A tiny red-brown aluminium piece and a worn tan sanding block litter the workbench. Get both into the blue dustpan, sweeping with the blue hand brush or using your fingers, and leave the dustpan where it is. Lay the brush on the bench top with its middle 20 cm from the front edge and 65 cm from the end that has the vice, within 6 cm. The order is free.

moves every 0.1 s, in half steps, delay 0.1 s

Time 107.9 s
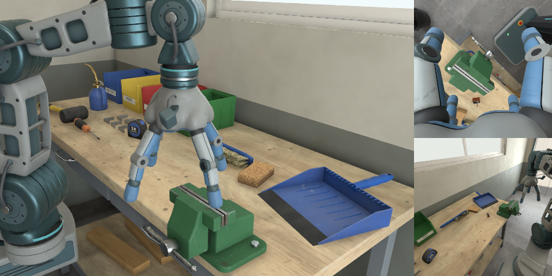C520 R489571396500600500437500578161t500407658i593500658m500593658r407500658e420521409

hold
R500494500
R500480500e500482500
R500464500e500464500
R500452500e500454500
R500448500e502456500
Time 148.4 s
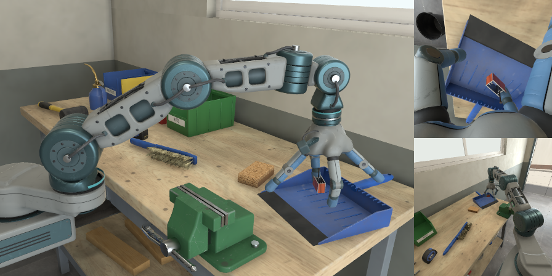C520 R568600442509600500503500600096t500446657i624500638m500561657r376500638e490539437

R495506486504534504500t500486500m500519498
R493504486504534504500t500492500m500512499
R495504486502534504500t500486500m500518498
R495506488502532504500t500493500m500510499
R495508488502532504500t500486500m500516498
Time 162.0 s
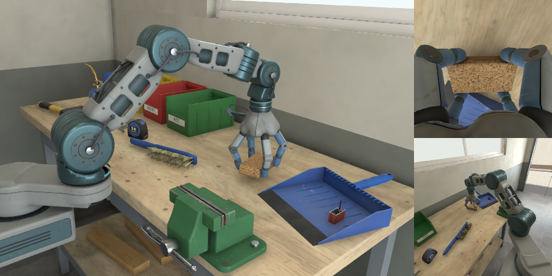C520 R539608499503600502598497519087t500448657i553500657m500554657r445500657e476526463

R520446478500518500500
R528454470500522500500
R535464463500524500500
R541474461500526498500
R543480461500526498500
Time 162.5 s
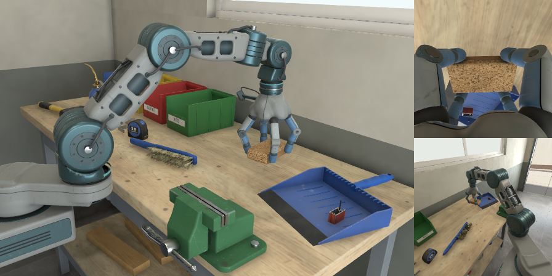C520 R546596492504600502600496502087t500448657i553500657m500554657r445500657e479527461

R543488459500526498500
R545496456500526498500
R547500458502526498500
R545504458502526498500
R545512458500526498500
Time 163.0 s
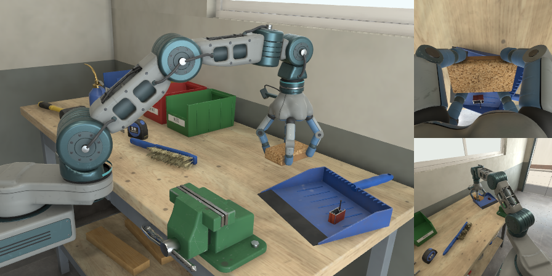C520 R558593481505600502597495478087t500448657i553500657m500554657r445500657e486533459

R543520461500524498500i482499497m499481497r520499497
R542530467500518498500i482499497m499481497r520499497
R538536467500514498500i482499497m499481497r520499497
R530540476i482499497m499481497r520499497
R521540486i482499497m499481497r520499497
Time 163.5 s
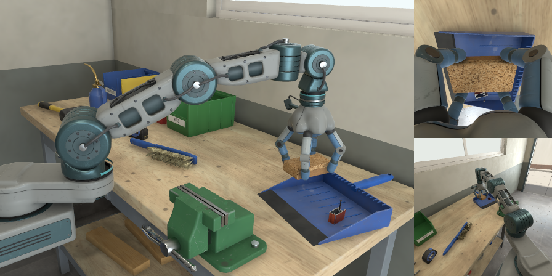C520 R569600471506600501592495461087t500448657i553500657m500554657r445500657e495546458

R514538493i482499497m498481497r520499497
R508532495i482499497m498481497r520499497
R504526498i482499497m498481497r520499497
R500518500i482499497m498481497r520499497
Ri482499497m498481497r520499497
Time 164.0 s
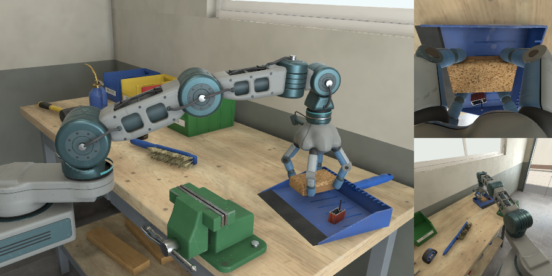C520 R571609470507600501592494461087t500448657i553500657m500554657r445500657e496549457

Ri482499497m498481497r520499497
Ri482499497m498481497r520499497
Ri482499497m498481497r520499496
Ri482499497m498481497r520499496
R500502500i482499497m498481497r520499497
R500508500i482499497m498481497r520499497
R500510500500500502500i482499497m498481497r520499497
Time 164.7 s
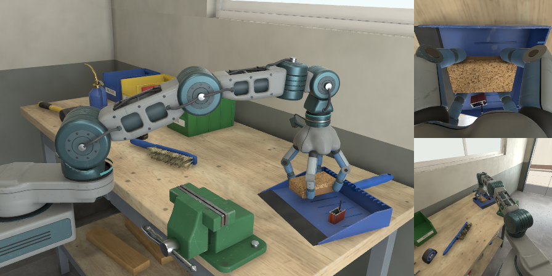C520 R571610470507600501592494461087t500448657i553500657m500554657r445500657e495548457

R500510500i482499497m498481497r520499497
R502510500i482499497m498481497r520499496
R500512500500500502500i482499497m498481497r520499496
R500510500i482499497m498481497r520499496
R500510500i482499497m498481497r520499497
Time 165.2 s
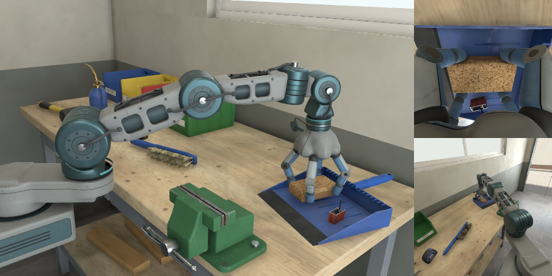C520 R571613470505600501592496461087t500448657i553500657m500554657r445500657e497551457

R500510498500500502500i482499497m498481497r520499497
R500510498i482499497m497481497r520499497
R500512500i482499497m497481497r520499496
R498508502i482499497m497481497r520499496
R500506500i482498497m497481497r520498496
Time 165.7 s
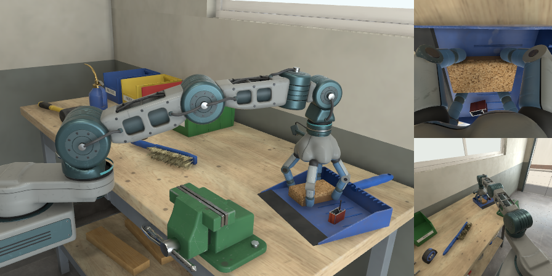C520 R571616470504600501592496461087t500448657i553500657m500554657r445500657e497553457

R500506500i482498497m497481497r520498497
Ri482498497m497481497r520498497
R500500500i482498497m497481497r519498497
Ri482498497m497481497r520498497
Ri482498497m497481497r520498497
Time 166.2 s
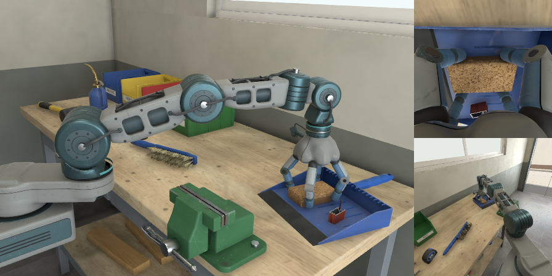C520 R571617470504600501592497461087t500448657i553500657m500554657r445500657e497553457

Ri482498497m497481497r520498497
Ri482498497m497481497r520498497
Ri482498497m497482497r520498497
Rt500511498i484498497m497483497r518498497
Rt500505499i493499499m499492499r508499499
Rt500499500i501500500m500501500r499500500
Rt500497500i503500500m500503500r497500500
Rt500496500i504500500m500504500r496500500
Rt500486500i513500500m500513500r487500500
Rt500485500i514500500m500514500r486500500
Rt500491500i510500500m500508500r492500500
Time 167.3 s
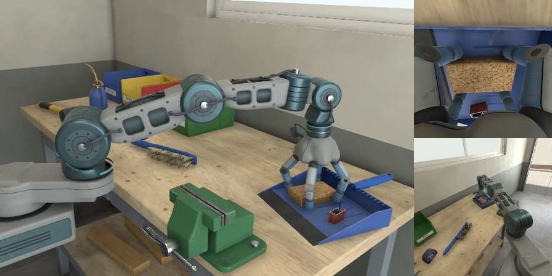C520 R571617470504600501592496461111t500435657i564500658m500565658r434500658e497553457

Ri503500500m500502500r499500500
hold
Ri499500500
Rm500499500
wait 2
R498490500
R496478500
R494464498
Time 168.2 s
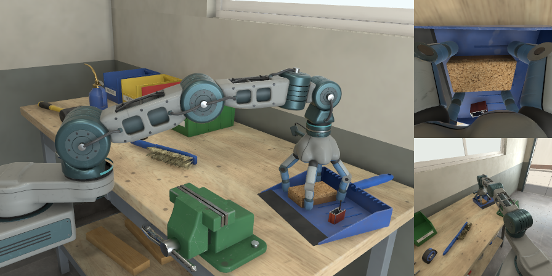C520 R571614470504600501592496461116t500433657i567500658m500567658r433500658e497551457

R490454497
R482442495
R473434494
R465430493
R457428491498498500500t500496501i504500500m500504500r496500500
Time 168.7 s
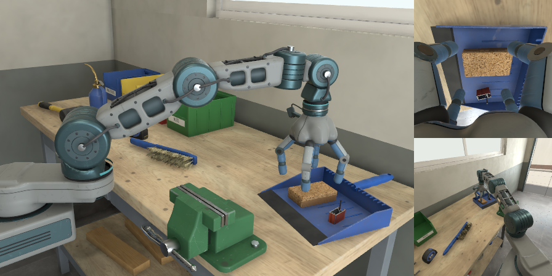C520 R566599468505600501592496461115t500433657i567500658m500567658r433500658e492540455

R449430492498496502500
R441432492500494502500t500495500i505500500m500506500r495500500
R437440493500494502500t500492500i509500500m500509500r491500500
R431446493500494502500t500494500i507500500m500507500r493500500
R428452498498494502500t500488500i513500500m500513500r487500500
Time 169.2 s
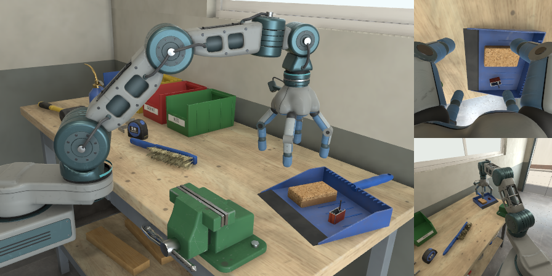C520 R550583467505600501594496465134t500423658i576500658m500576658r424500658e477522452

R425458496498494502500t500495500i506500500m500506500r494500500
R421468496500494502500t500488500i514500500m500514500r486500500e430458477
R422474498500494502500t500494500i506500500m500506500r494500500
R430482499500494502500t500491500i509500500m500509500r491500500
R442488502498494502500
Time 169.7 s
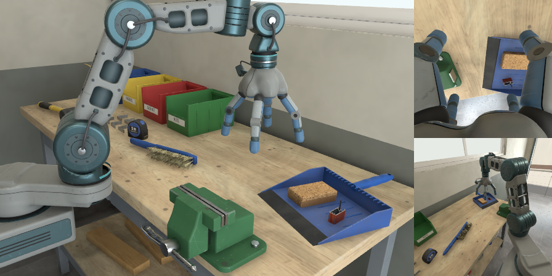C520 R531574466505600501595496470161t500410658i590500658m500590658r410500658e458511448

R458494501
R470496500
R484498501
hold
R500500500
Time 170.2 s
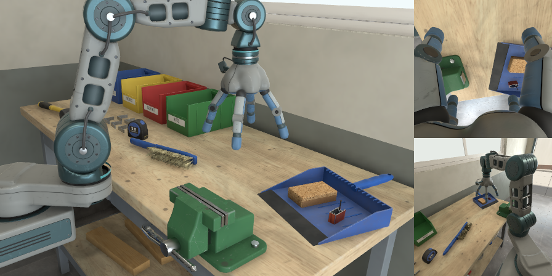C520 R524573466504600500596496472161t500407658i593500658m500593658r407500658e452509447

hold
hold
hold
hold
hold
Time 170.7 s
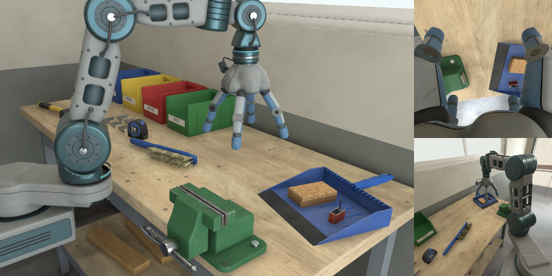C520 R524573466504600500596496472161t500407658i593500658m500593658r407500658e452509447

hold
hold
hold
hold
hold
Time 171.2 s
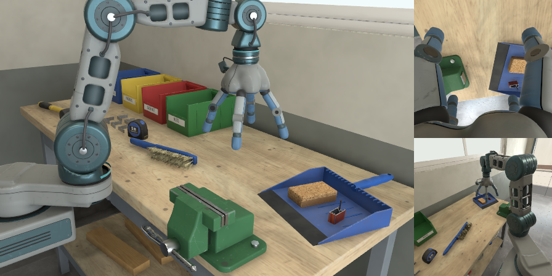C520 R524573466504600500596496472161t500407658i593500658m500593658r407500658e452509447

done
